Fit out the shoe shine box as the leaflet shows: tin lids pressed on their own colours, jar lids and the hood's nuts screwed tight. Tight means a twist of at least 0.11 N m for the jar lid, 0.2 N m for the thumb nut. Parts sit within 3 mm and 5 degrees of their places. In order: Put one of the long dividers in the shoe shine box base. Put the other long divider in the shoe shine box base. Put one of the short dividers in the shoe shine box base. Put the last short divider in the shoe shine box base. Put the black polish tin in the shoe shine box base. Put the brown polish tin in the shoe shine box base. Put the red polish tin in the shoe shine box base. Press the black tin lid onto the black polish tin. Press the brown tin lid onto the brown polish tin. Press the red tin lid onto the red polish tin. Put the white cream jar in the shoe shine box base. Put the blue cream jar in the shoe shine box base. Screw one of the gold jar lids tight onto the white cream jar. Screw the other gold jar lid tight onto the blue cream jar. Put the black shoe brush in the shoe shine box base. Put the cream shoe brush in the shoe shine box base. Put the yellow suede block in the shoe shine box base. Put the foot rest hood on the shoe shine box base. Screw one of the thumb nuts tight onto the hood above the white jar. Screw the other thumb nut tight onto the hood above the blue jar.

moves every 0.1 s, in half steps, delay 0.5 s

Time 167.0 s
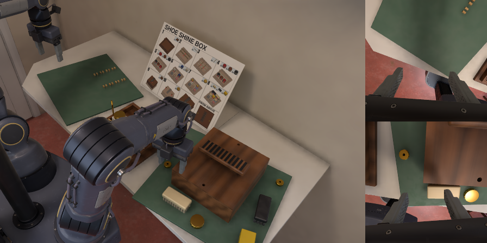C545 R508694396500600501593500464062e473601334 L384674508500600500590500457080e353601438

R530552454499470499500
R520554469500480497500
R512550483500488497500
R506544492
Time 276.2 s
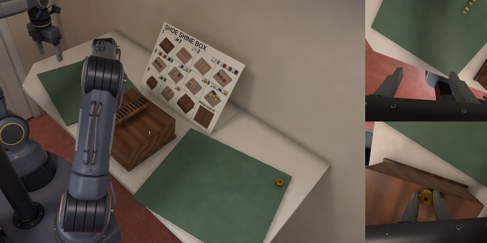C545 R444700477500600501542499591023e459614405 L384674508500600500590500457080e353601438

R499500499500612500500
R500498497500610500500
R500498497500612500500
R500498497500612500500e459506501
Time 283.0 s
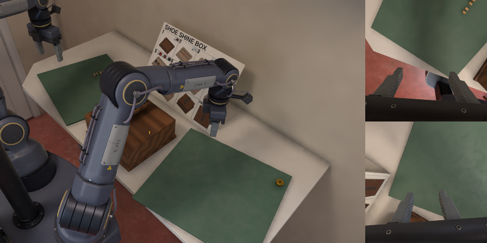C545 R540688435499600499504499400044e475610392 L384674508500600500590500457080e353601438

R593524452501446499500
R588526456501448499500
R588528456499448499500
R581532463499452499500
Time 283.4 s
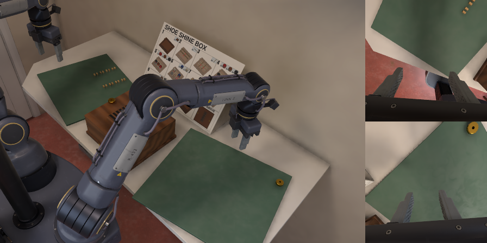C545 R561693425499600500544500410044e491616390 L384674508500600500590500457080e353601438

R573536469501458499500
R557536475501468499500
R538536482501474499500
R521538488501484499500
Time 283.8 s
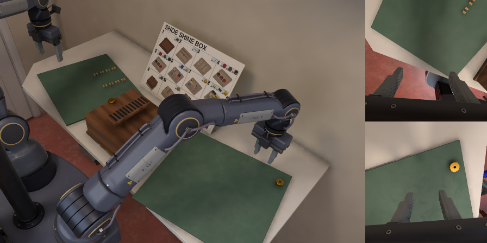C545 R581698415499600500576500435044e507628387 L384674508500600500590500457080e353601438

R511536492500492500500
R503528494
R499520499
R497510497
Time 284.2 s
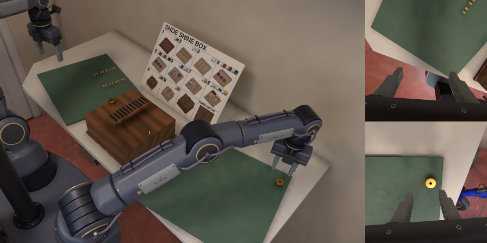C545 R596706409500600500591500459044e521646384 L384674508500600500590500457080e352601438

hold
hold
hold
hold
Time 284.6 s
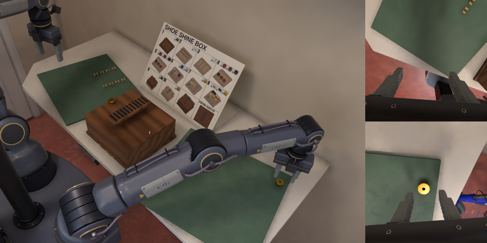C545 R599714408499600500594501465044e525653383 L384674508500600500590500457080e352601437

R497498500
R496498501
hold
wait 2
R494504500
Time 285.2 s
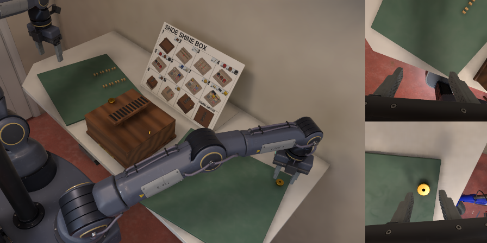C545 R599715408500600500594500465044e525652383 L384674508500600500590500457080e352601438

R493512501500500497500
R496518501
R499520499
R500522497
R500522500
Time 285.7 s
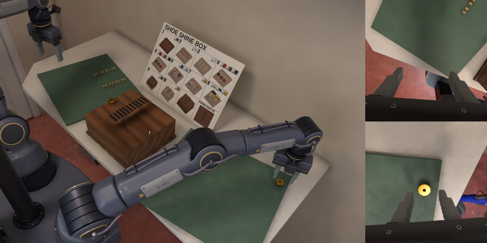C545 R598715408500600500594500465044e524652383 L384674508500600500590500457080e352601438

R497518500
R497512500
hold
hold
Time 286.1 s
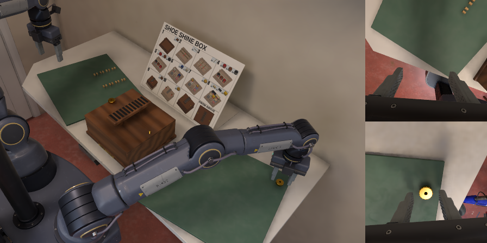C545 R598719408501600500594499465044e524651384 L384674508500600500590500457080e352601438

R497498497500500500460
R497498497500500500460
R499498499500500500460
hold
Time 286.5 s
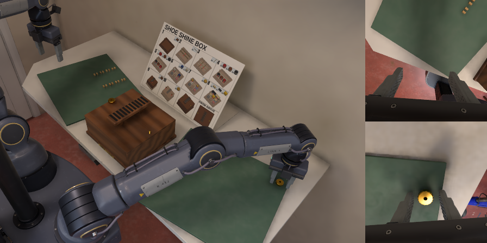C545 R598723409501600500594499465044e524652384 L384674508500600500590500457080e352601438

R499498499500500500460
R499498499500500500473
hold
hold
hold
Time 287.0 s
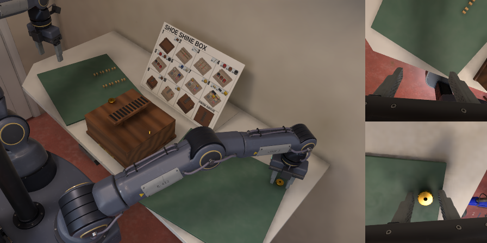C545 R598723408501600500594499465027e524652384 L384674508500600500590500457080e352601438

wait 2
R497478500501498499500
R493456501501496499500
R480440505500486500500e483468508
R466434508499472501500
R447430515500454500500
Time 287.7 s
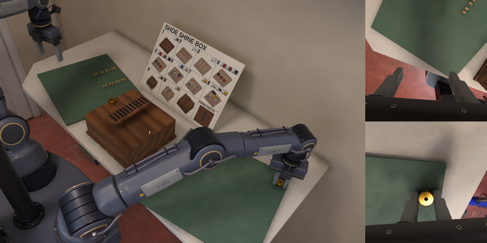C545 R598723408500600500594500465024e524653384 L384674508500600500590500457080e352601438

R432432516500442500500
R422440517500434500500
R421452519499432501500
R420458521499434501500
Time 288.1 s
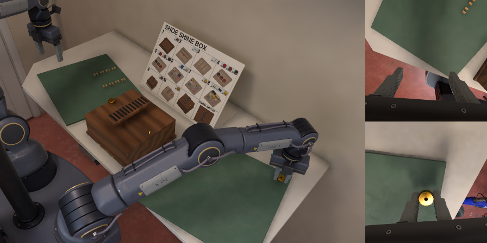C545 R596715409501600500595499470024e522648385 L384674508500600500590500457080e352601437

R418460524500432500500
R420466521500434500500
R419470520499434501500
R420476521499434501500
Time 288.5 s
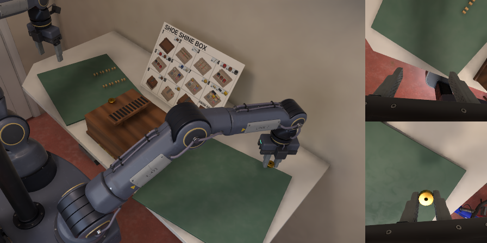C545 R583701413501600501599499511024e511629383 L384674508500600500590500457080e352601437

R423480522500434500500
R426482519500434500500
R428484517501434501500
R425486517501434501500e473480481
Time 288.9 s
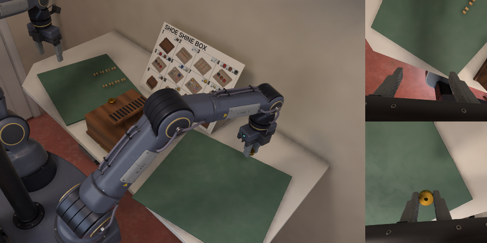C545 R565693418501600501581499559024e499616378 L384674508500600500590500457080e353602438

R423486519500434500500
R422488520500434500500
R419490523499432501500
R423492522499434501500
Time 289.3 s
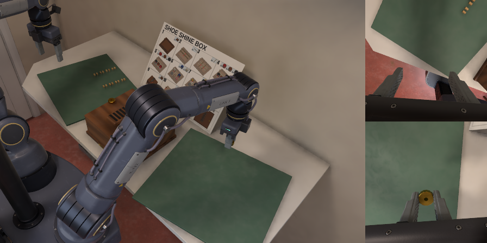C545 R549689423501600500542499591024e492609372 L384674508500600500590500457080e353602438

R423492522500434500500
R422494520500434500500
R419496520500432500500
R421496519500432500500
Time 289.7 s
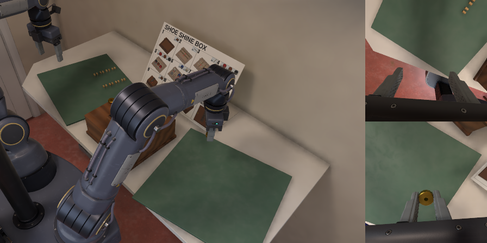C545 R532686427500600501492499600024e486605367 L384674508500600500590500457080e353601438

R422496520501434501500
R422498520501436501500
R426500519500440500500
R438504516500446500500e507504510
